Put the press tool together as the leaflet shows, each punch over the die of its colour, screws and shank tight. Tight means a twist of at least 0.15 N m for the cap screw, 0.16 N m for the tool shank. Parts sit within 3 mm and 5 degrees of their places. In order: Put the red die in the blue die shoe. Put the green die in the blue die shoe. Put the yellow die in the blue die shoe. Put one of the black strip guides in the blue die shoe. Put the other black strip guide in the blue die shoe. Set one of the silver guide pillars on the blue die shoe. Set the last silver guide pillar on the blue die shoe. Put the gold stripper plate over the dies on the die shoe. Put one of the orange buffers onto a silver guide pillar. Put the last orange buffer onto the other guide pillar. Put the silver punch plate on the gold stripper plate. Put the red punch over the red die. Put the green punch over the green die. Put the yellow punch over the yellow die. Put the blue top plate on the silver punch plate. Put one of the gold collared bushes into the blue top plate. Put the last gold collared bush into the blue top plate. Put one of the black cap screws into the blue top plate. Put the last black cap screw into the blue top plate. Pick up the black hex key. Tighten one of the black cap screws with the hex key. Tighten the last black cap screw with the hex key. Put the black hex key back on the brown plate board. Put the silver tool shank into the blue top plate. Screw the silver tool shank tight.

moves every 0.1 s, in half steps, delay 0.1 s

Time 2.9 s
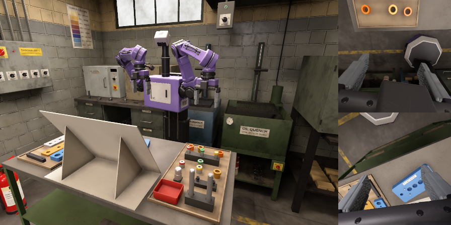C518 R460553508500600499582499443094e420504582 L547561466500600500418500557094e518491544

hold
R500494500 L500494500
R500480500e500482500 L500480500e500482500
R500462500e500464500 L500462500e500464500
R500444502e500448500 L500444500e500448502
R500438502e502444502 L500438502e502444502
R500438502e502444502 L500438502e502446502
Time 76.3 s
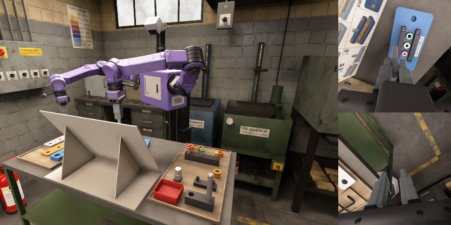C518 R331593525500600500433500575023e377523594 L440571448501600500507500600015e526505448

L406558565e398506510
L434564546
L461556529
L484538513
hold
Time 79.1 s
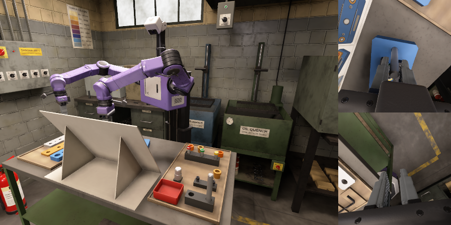C518 R331593525501600500433500575023e377523594 L424592459500600500507500600023e503509450

L502488500e502502498
L500470500e506496500
L506452496
L512438488
L533438471
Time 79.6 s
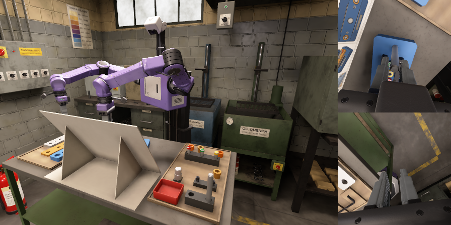C518 R331593525501600500433500575023e377522594 L425586459500600500507500600023e504508450

L558450448
L581464425e591508481
L595474413e601522477
L601480407500500498500e603530480
L603484408e601534485
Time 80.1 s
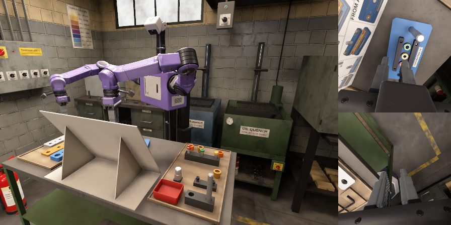C518 R331593525501600500433500575023e377523594 L439577446499600500507500600023e520507447

L601488407500500498505e596540491
L601490407e592544495
L601492405e586548499
L603492406e578548503
L603494406e570552504
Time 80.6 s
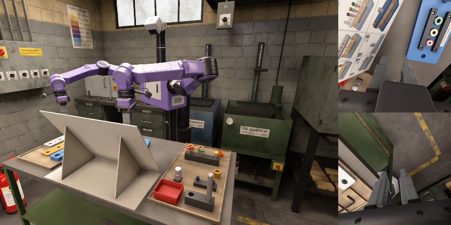C518 R331593525501600500433500575023e377522594 L460574427499600500507500600028e541516445

L603494406e562554506
L603496406e554556506
L603496406
L603498406
L603498404
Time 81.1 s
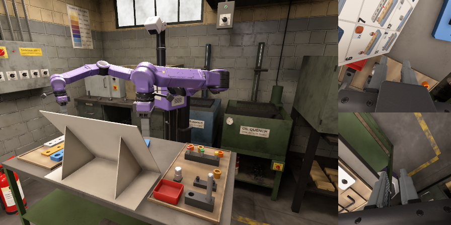C518 R331593525501600500433500575023e377522594 L482573407499600501507500600028e554527447

L603500404
L603500406
L603502406
L603504406
L603506406
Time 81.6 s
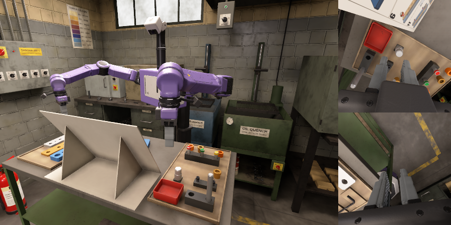C518 R331593525501600500433500575023e377522594 L503573387499600501508499600028e559533448

L603508406
L599512407
L595514411
L581518425
L560522444
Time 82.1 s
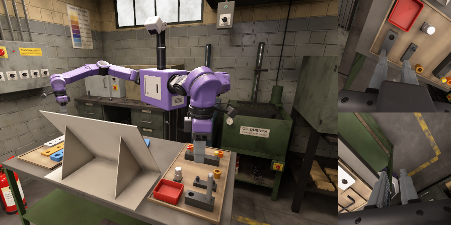C518 R331593525501600500433500575023e377522594 L524575368499600501507499600028e554530446

L537520463
hold
hold
L500500498
hold
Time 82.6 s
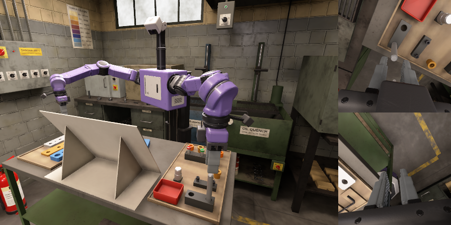C518 R331593525501600500433500575023e377522594 L531578362500600501507499600028e548529444

hold
L500514500
L498530500
L498550500
L498560500
L502556500
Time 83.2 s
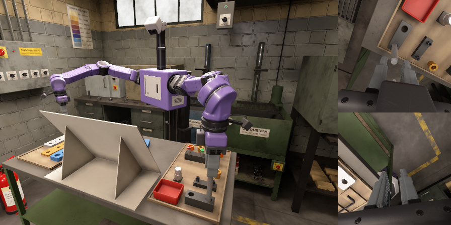C518 R331593525501600500433500575023e377522594 L531582362500600500507500600028e548530444

L502542500
L500524500
hold
hold
hold
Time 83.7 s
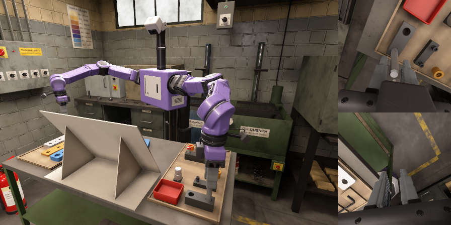C518 R331593525501600500433500575023e377522594 L531591361500600500507500600028e549532443

L500498500500500500472
hold
hold
hold
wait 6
L500480500
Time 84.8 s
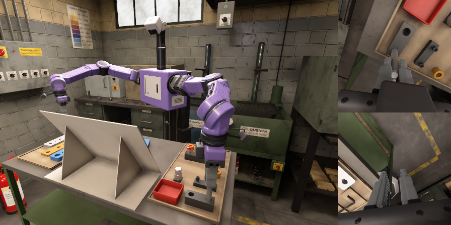C518 R331593525501600500433500575023e377522594 L531591361500600500507500600015e549532443

L498460500
L496436504
L489426516e514488508
L475434541
L458450567
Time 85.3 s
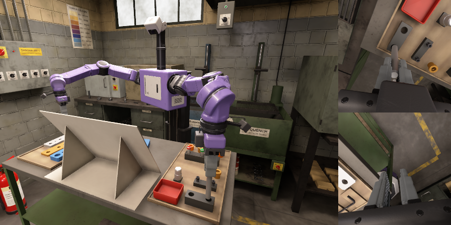C518 R331593525501600500433500575023e377522594 L530581362500600500507500600015e549530444

L443468590
L432480604
L428488612
L426490613
L426494613
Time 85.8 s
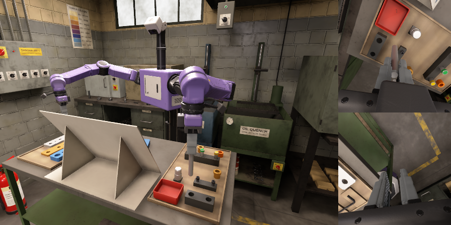C518 R331593525501600500433500575023e377522594 L517575382500600499507501600015e562539449

L426494613e520532513
L426498615502500500500e514518508
L426500615e510506506
L426504615
L426504615
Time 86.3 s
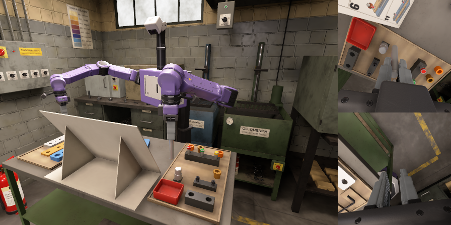C518 R331593525501600500433500575023e377522594 L501575405500600499507501600015e566546452

L426504615
L426506615
L428508616
L428510614
L428514614
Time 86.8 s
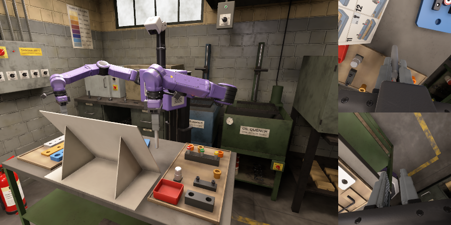C518 R331593525501600500433500575023e377522594 L486576429500600499507501600015e564543451

L428518614
L430522610
L437526598
L451528576
L468530553
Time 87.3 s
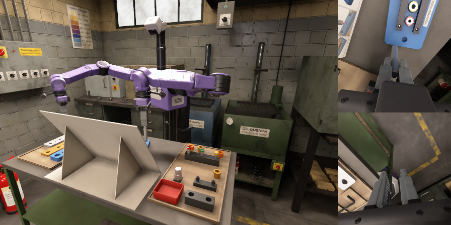C518 R331593525501600500433500575023e377522594 L471580451501600499507501600015e555531446

L485520527
L496512514
L500502504
L500500502
hold
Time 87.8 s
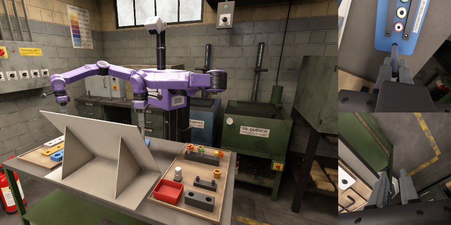C518 R331593525501600500433500575023e377522594 L468583456500600500507500600015e551528445

L500500500
L500510500
L500518500
L500526500
L500528500
L502530500
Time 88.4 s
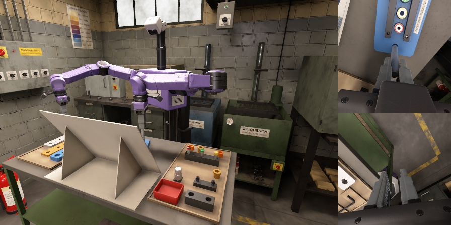C518 R331593525501600500433500575023e377523594 L468586456500600500507500600015e551528445

L502528502
L500520502
hold
hold
hold
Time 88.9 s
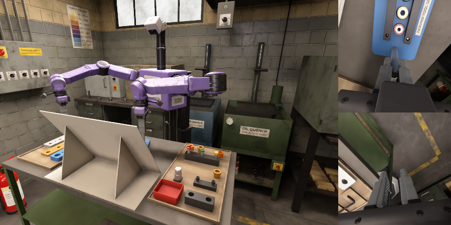C518 R331593525501600500433500575023e377522594 L468591456500600500507500600015e551530445

L500502500500500500510
L500502500500500500508
hold
hold
L500490500
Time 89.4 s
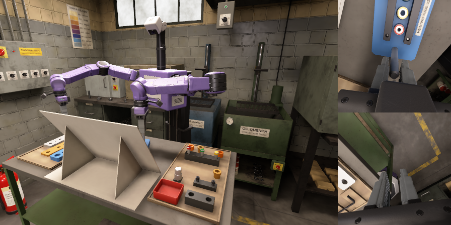C518 R331593525501600500433500575023e377523594 L468591456500600500507500600023e551530445

L500474500
L502450496
L508432492
L519432483500510500500
L533448469500522500500
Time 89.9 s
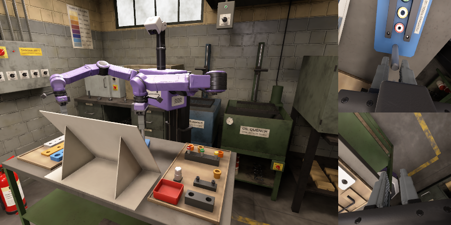C518 R331593525501600500433500575023e377523594 L468585456500600500507500600023e552528445

L546472458500536500500
L550492452500542498500
L552508452500546498500
L550518452500546498500
L544530457500540498500
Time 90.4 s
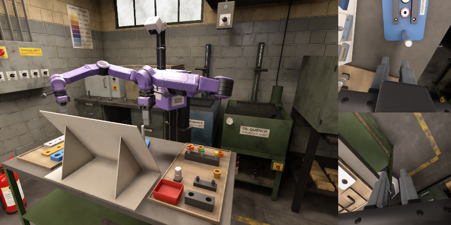C518 R331593525501600500433500575023e377523594 L477578448500600500530500595023e560536448

L535542465500528498500
L525542477
hold
hold
hold
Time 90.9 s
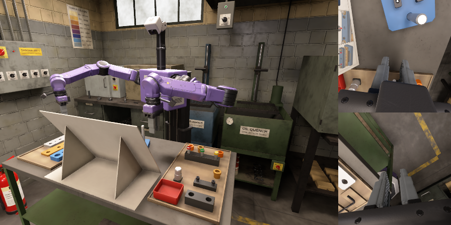C518 R331593525501600500433500575023e377523594 L484585441500600500548500588023e566546452

hold
B500500503
B500500515
B500500532
R502498496 B500500549
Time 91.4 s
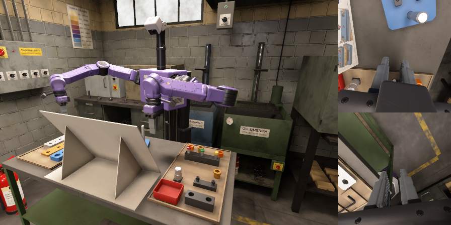C518 R332593524501600500433501574023e377523592 L485585441501600500547500588023e567546452

R504498494 L506502498 B500500562
B500500571
B500500576
B500500575
R500500500 B500500570
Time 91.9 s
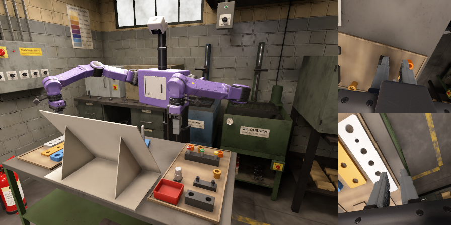C518 R346593489501600500418500558023e375523566 L514586441500600500527500596023e590547470

B500500560
B500500547
R498500502 L498498500 B500500531
R496500504 B500500514
R494500506500500500500 L494498500
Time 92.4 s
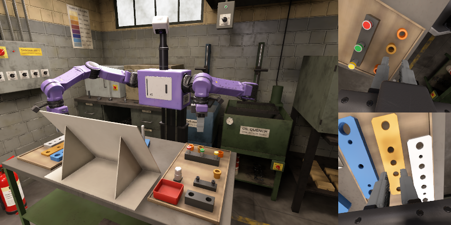C518 R364593461500600500409500541023e378523542 L538586446500600500508500600023e608547490

hold
hold
hold
hold
hold
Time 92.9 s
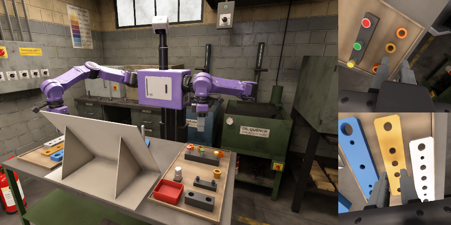C518 R364593461500600500409500540023e378522542 L538585446500600500507500600023e608546490

hold
hold
R500508500 L490498504
R502518502 L482502507
R504540502 L468522511
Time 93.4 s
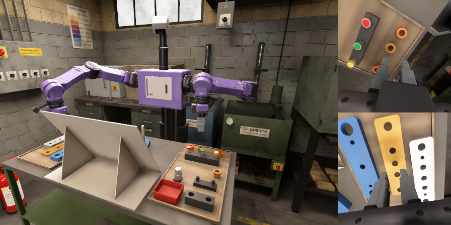C518 R364593461500600500409500540023e378523542 L538585447500600500507500600023e608546490

R502560502500500500537 L459548515
R502566502 L455572514
R500556500 L459582515500500502517
R502534500 L472574509
R502516500 L484556507
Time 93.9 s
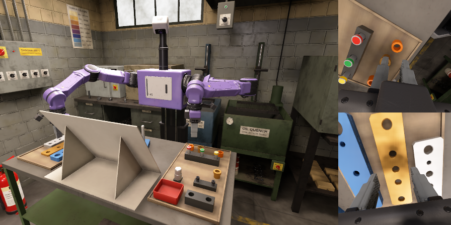C518 R365604461500600501409500540060e377527541 L530595449501600500507500600038e605540485

L494532504
hold
hold
hold
hold
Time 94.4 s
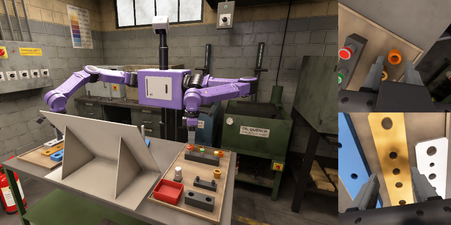C518 R365606461500600500409500540060e377528540 L528603450500600500507500600040e604540484

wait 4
R498508502
R496516502
R496524504
R496526502500502500500
R498524502
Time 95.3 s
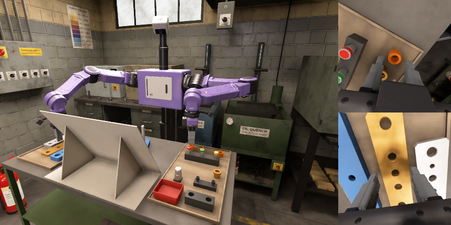C518 R364608461500600500409500540060e377529540 L528603450500600500507500600040e604540484

R498520500
R500514500
hold
hold
hold
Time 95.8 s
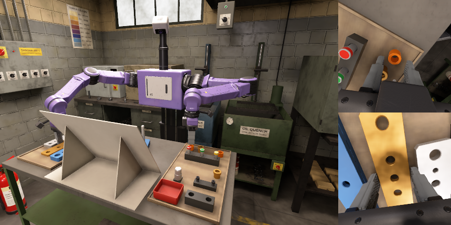C518 R364612461500600501409500541060e376531540 L528603450500600500507500600040e604540484

R500498500498500500460
R500498500498500500460
R500498500500500500460
R500498500500500500490
R500498500500500500490 L502500500
R500498500500500500490
hold
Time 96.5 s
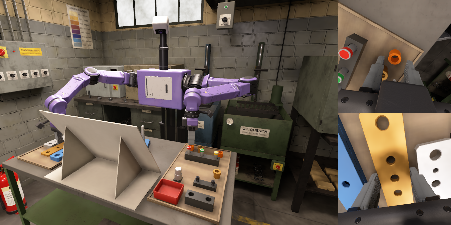C518 R364612461500600500409500541056e376531540 L528603450500600500507500600040e604540484

hold
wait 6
R500478500
R504456502
R522424507500502500500
R548404514498508500500
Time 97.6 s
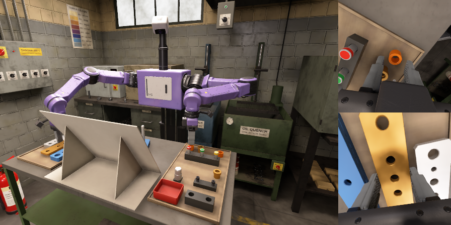C518 R364609461500600501409500541056e376530540 L528603450500600500507500600040e604540484

R573398521498520500500
R587408523500532500500
R593424521500542500500 L502500502
R591438517500546500500
R592444513500548500500
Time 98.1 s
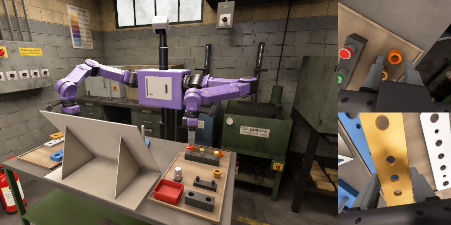C518 R379592465500600500419500558056e376519547 L528603450500600500507500600040e604540484

R594446511500548500500
R596450509500548500500
R596452505500546500500
R596456501500546500500
R596458499500546500500
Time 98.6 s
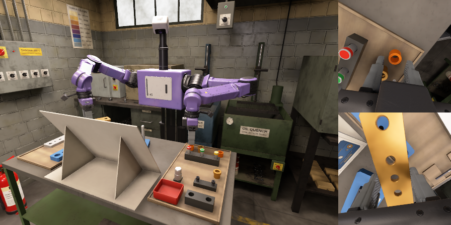C518 R399582467500600500445500583056e378512547 L528603450500600500507500600040e604540484

R598462495500546500500
R598464493500546500500
R598468489500546500500
R599472485500548500500
R599476479498548500500
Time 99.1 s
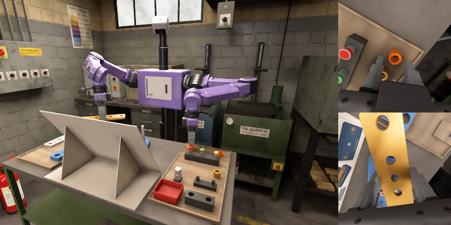C518 R420576465500600500477500597056e385508542 L528603450500600500507500600040e604540484

R601480475498546500500
R605492472498536500500
R605504470500526500500
R583520473500514500500
R553526482
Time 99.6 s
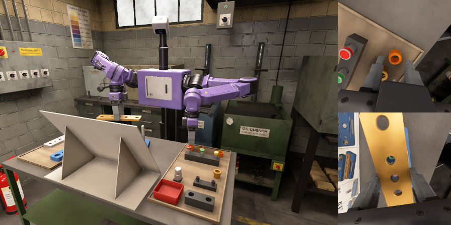C518 R441575460500600500506500600056e396507531 L528603450500600500507500600040e604540484

R522522491
hold
hold
hold
hold
